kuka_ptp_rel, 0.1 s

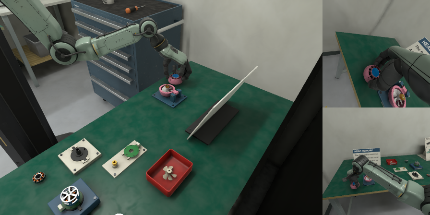R joints -19 18 89 -11 -72 17, 673 182 37, 0 0 -100, 100 4 0, 55, tips 20 18 149, 31 93 150, 8 92 150, -13 49 73. Torso joints 663. Base. Camera 711 -661 569, -9 75 -66, 99 13 1

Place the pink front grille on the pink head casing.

PTP_REL {A1 0.17, A2 0.20, A3 1.20, A4 0.47, A5 -1.25, A6 -0.89}
GRIP(40.3)
